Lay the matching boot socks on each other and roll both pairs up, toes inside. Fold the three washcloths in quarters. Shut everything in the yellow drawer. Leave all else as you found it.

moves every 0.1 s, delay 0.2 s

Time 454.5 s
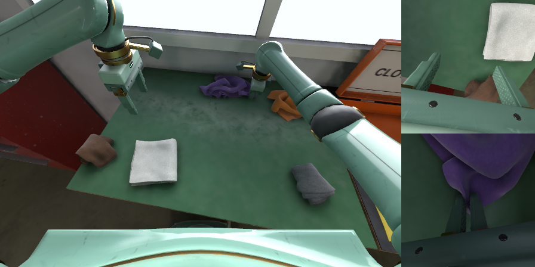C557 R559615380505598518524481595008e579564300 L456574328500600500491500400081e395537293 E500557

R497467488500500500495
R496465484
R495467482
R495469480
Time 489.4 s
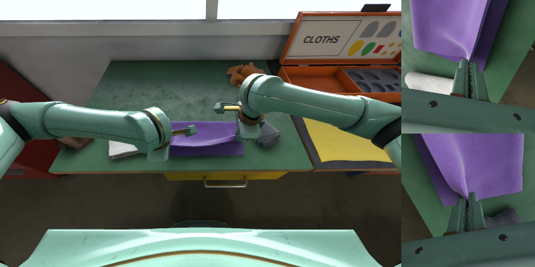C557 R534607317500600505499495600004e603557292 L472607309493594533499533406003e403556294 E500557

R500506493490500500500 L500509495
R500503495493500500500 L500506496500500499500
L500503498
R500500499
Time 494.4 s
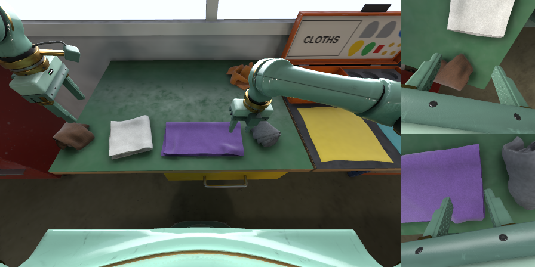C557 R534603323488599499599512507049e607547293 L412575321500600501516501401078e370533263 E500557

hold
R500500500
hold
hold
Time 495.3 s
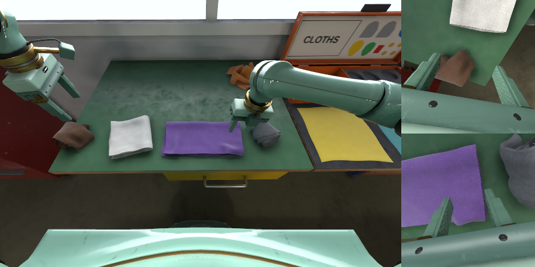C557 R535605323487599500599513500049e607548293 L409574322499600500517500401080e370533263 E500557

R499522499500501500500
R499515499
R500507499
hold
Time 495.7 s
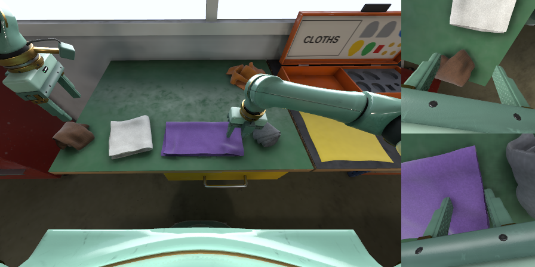C557 R534614323487599499599513498049e606553292 L409574322499600500517500401080e370533263 E500557

hold
hold
R500502499500500501495
R499502499
R499502499500500502492
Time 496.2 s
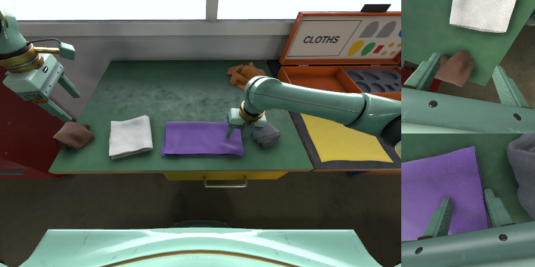C557 R534615323487599500599513498049e606554292 L409574322499600500517500401080e370533263 E500557

R498502499499500503500 L500499500
R497501500499500503494
R496502500500500504500
R496502499500500504494
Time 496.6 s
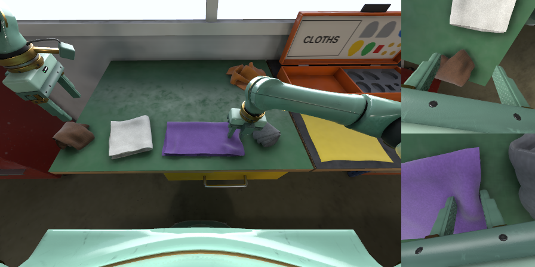C557 R533615323485599499599515498030e606554292 L409574322499600500517500401080e370533263 E500557

R497502499500500504500
R497501499500500504493
R497501499500500504500
R497501499500500503496
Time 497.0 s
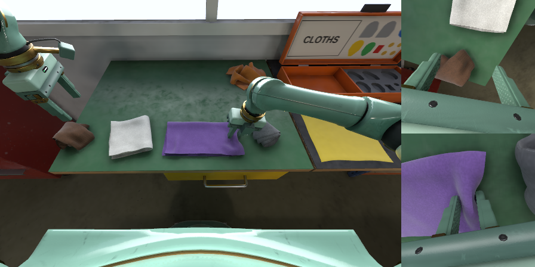C557 R532615323480598499598520498018e607555291 L409574322499600500517500401080e370533263 E500557

R497502499500500503500
hold
hold
R499502500500500500492
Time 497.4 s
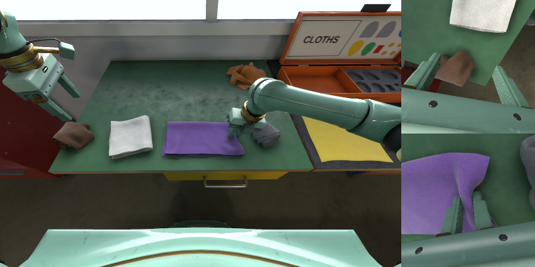C557 R531615323475597500597525498016e608556289 L409574322499600500517500401080e370533263 E500557

R499502500500500500492
R500502500500500500494
R500502500500500500494
R500502499500500500495
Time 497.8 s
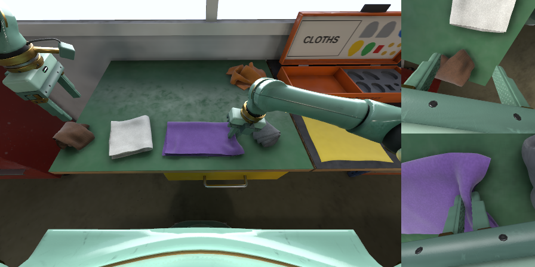C557 R530615323475597500597525498012e608556289 L409574322499600500517500401080e370533263 E500557

R501502499500500500495
hold
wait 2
R499494500500500499500
R498488500499500497500
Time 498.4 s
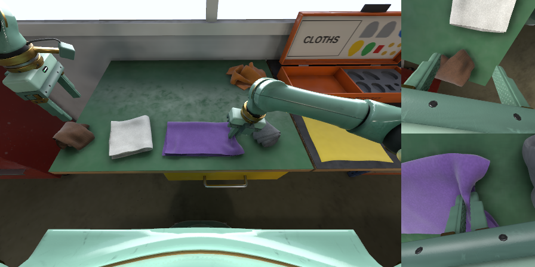C557 R530615323475597500597525498008e608557289 L409574322499600500517500401080e370533263 E500557

R494480501499500495500
R491475501500499494500
R488474501500499494500
R485477500500500493500
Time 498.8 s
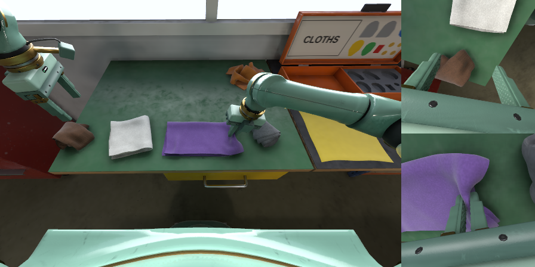C557 R529610323478598499598522498008e606553292 L409574322499600500517500401080e370533263 E500557

R482479500500500493500
R481481499500500493500
R479482500500500492500
R477485500500500491500
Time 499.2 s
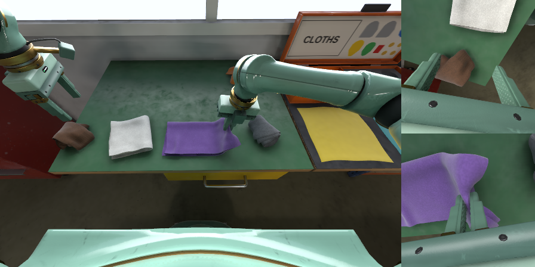C557 R523601324488599499599512498008e598545299 L409574322499600500517500401080e370533263 E500557

R476487500500500489500
R476489499500500488500
R476490500500500488500
R476490501500500489500
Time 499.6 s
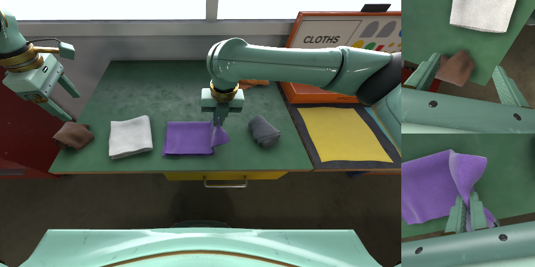C557 R514594324501600499600499498008e583536306 L409574322499600500517500401080e370533263 E500557

R480491501500500491500
R486494500500500494500
R493497499500500497500
hold
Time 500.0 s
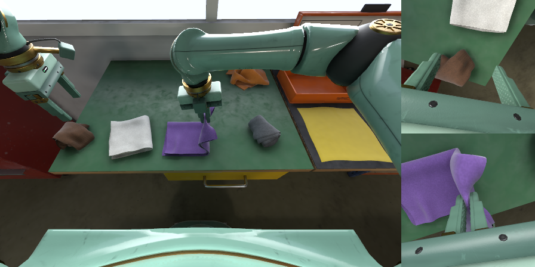C557 R504590324517598499598483498008e565528309 L409574322499600500517500401080e370533263 E500557

hold
hold
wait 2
R495502500501500497500
R489504500503500495500
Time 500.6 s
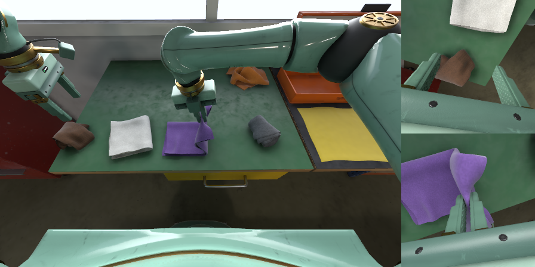C557 R502590324520598499598480498008e561527309 L409574322499600500517500401080e370533263 E500557

R482506499505500493500e469502498
R479507498506501491500
R477508497506501490500
R477508498506500491500
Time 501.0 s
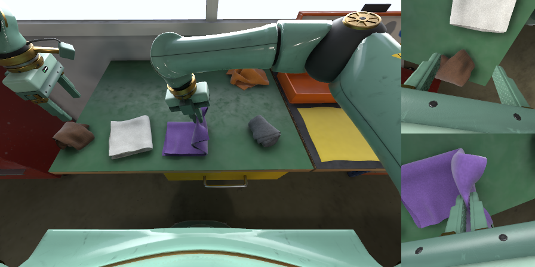C557 R498592324526597502597474497008e554527309 L409574322499600500517500401080e370533263 E500557

R479510497505500493500
R481514497505501495500
R482517497505501495500
R483519498505500496500
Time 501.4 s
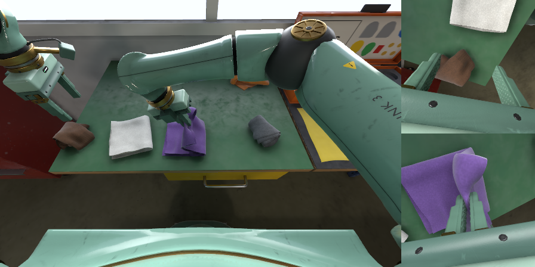C557 R489596323538592509592462494008e537528305 L409574322499600500517500401080e370533263 E500557

R485521499e479523491
R487523499e488534492
R490520499e494542492
R494514500501500500500e498541491
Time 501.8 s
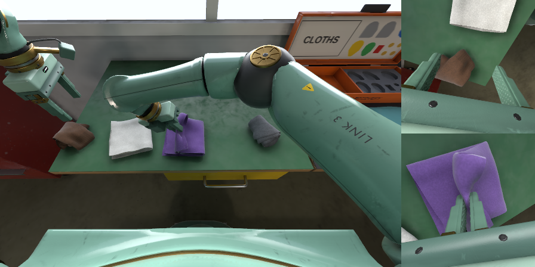C557 R482603322544589514590457491008e526534300 L409574322499600500517500401080e370533263 E500557

R499507500e500526495
R501503500
hold
hold
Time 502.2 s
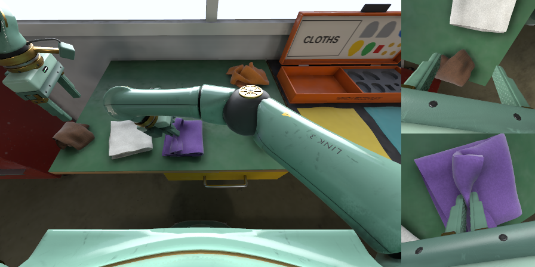C557 R479610322544589514590457491008e524549297 L409574322499600500517500401080e370533263 E500557

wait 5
R499500501500500502515
R498500501500500505518
R497499501500499508500
R496499501500498509512
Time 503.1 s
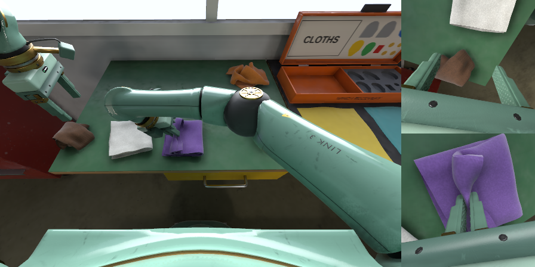C557 R479610323543589514590458491013e524550297 L409574322499600500517500401080e370533263 E500557

R495499501500498510500
R495500501500499510519
R495499501498499510500
R495499500496499509519
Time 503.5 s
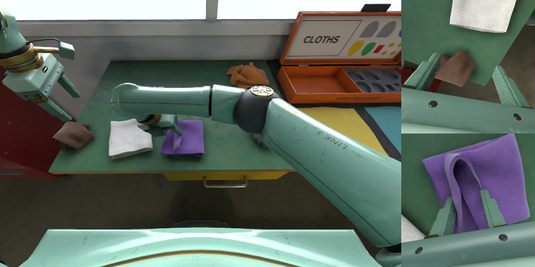C557 R477610323531594515595470493038e530551300 L409574322499600500517500401080e370533263 E500557

R495498500496499509500
R495498500496499509508
R496498499496499507500
R498499499497499505500
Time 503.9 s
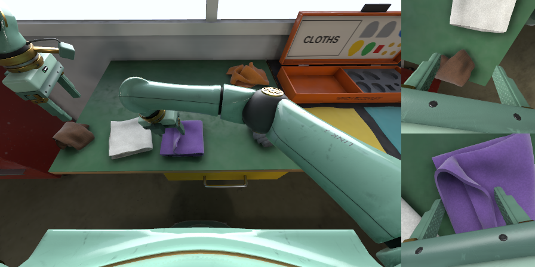C557 R475609324518598511598482495076e535553301 L409574322499600500517500401080e370533263 E500557

hold
R499500500500500501500
hold
hold
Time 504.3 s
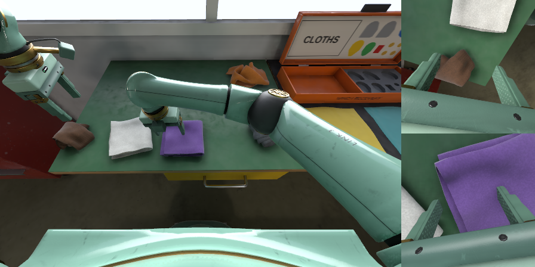C557 R473609323510599507599490497084e538555302 L409574322499600500517500401080e370533263 E500557

R502489499 L504499500
R505478498 L509499500
R510470500 L514499500
R516468503499500500505e515483509 L517499500500501500500
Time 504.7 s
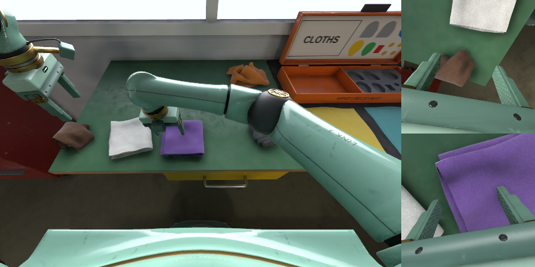C557 R473608323510599508599490497084e538554302 L410574322499600500517500401080e370533263 E500557

R523472508499498500500 L518499500
R529480512499496501500 L518499500500501500500
R535486515498495501500 L518500500
R538490516498495501500 L518500500500501500500
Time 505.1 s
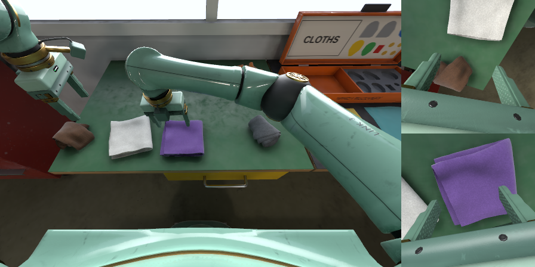C557 R479596325509599507600491498089e545547306 L416574322499600500516500401080e372533267 E500557

R540491518498495501500 L518499500
R541491517498495501503e535502500 L519499500500501499500
R540491516498496501500e533503498 L519499500
R539492516498496501500 L518500500500501500500
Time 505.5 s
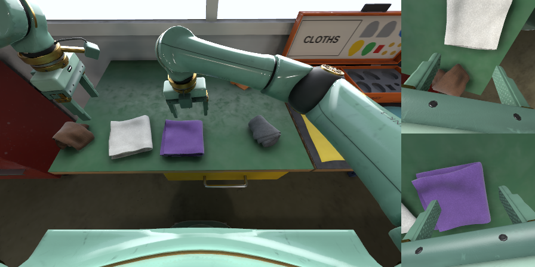C557 R495591332507600506600493506089e560545308 L423574322499600500515500401080e375533271 E500557

R539492516498495501500 L518499500
R538491516499495501504 L518499500500501500500
R539491516499495501500 L519500500
R539492516498496501500e524502494 L519500499500502500500
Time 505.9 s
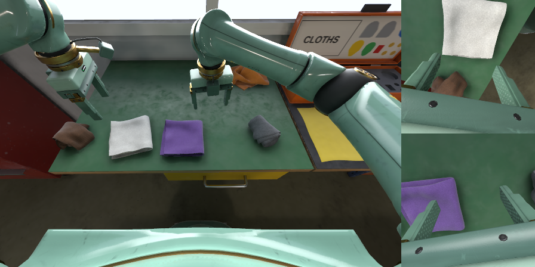C557 R511587339504600503599496513092e574546307 L431574323499600500514500401080e378532276 E500557

R539492518498496501500 L518499499
R538492519498495501503 L518499500
R538490517499495501500 L518499500500501499500
R538490515499496501500 L517499500
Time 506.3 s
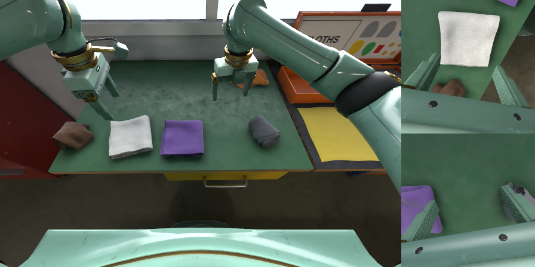C557 R527584346502600501598498519096e584546305 L439574323499600500512500401080e382532281 E500557

R531492512499497501500 L514499500
R522495509499497501500 L510499500
R510498505
R503499502500500499504 L501499499
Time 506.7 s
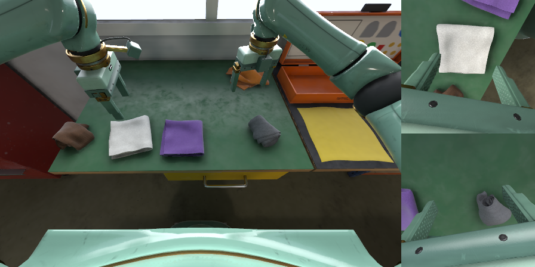C557 R541580352500600499597500525099e591544303 L445573323500600499511499401080e386531285 E500557

hold
R500500499501500500497
hold
R500500499500500500500
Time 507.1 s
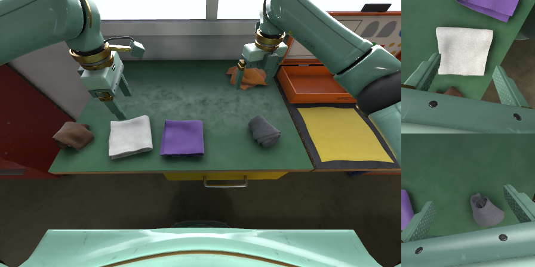C557 R545580354500600498596501527103e591544302 L447573323500600499511499401080e386531286 E500557

hold
hold
hold
hold
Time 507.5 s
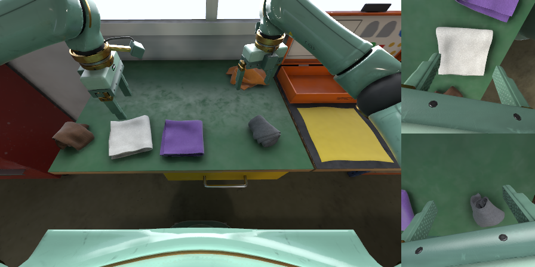C557 R545580354500600499596501527100e592544302 L447573323500600499511499401080e386531286 E500557

B502500500
B504499500
B507498500
B510498500
B514497500
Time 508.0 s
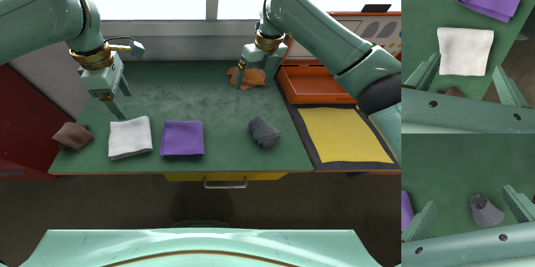C557 R545580354500600499596501527100e592544302 L447573323500600499511499401080e386531286 E500557

B516496500
B518496499
B520496499
B521496500
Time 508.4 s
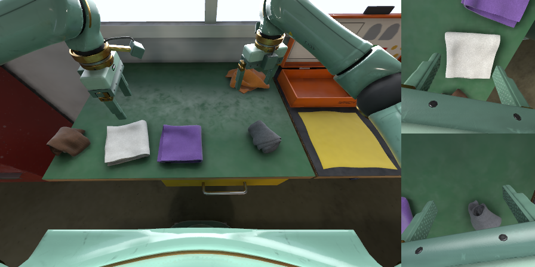C557 R545580354500600499596501527100e591544301 L447573323500600499511499401080e386531285 E500557

L500500500 B522495500
B523495499
B523495499
B523495500
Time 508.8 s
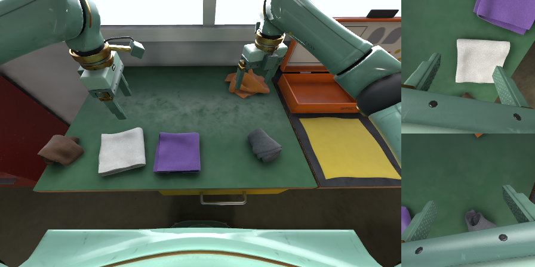C557 R545580354500600499596501527100e591544301 L447573323500600499511499401080e386531285 E500557

B522495500
B521496499
B518496499
B516496500
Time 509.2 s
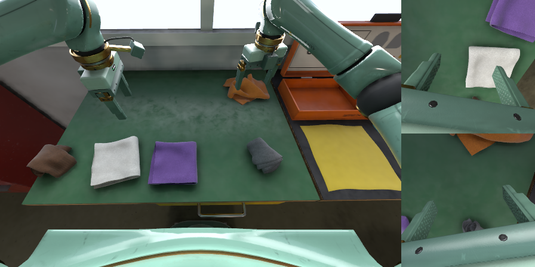C557 R545580354500600499596501527100e591544301 L447573323500600499511499401080e386531285 E500557

B514497500
B511498500
B508498500
B505499500
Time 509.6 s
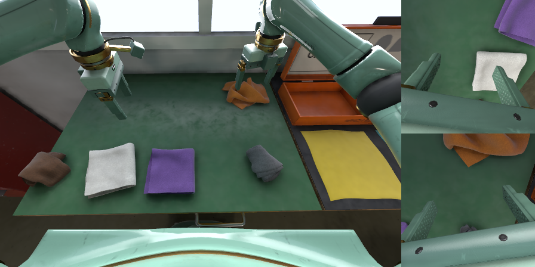C557 R545580354500600499596501527100e591544302 L447573323500600499511499401080e386531285 E500557

hold
hold
hold
hold
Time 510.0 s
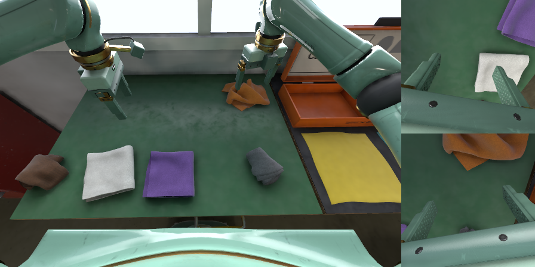C557 R545580354500600499596501527100e592544302 L447573323500600499511499401080e386531286 E500557

R500500500500500500495
R499505500500497500500
R498510501501494499490
R496516502501491499500
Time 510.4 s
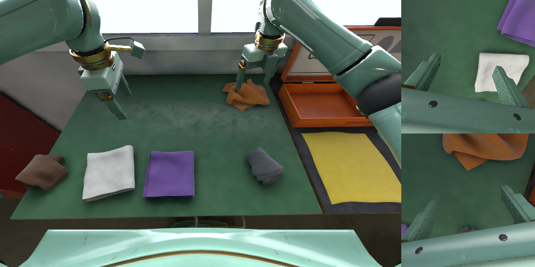C557 R545580354500600499596501527095e591544302 L447573323500600499511499401080e386531286 E500557

R495520503501489498490
R496523503501488498500
R496523503501487498489
R495523503501487499500
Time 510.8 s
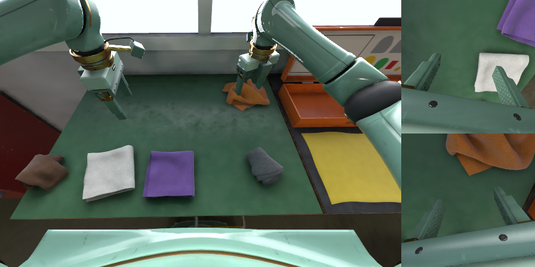C557 R544588355502600500591498540075e589549302 L447573323500600499511499401080e386531286 E500557

R494522504502488499490
R495523503502488498500e489520496
R496522503501488498496e489519496
R497523502501490499500
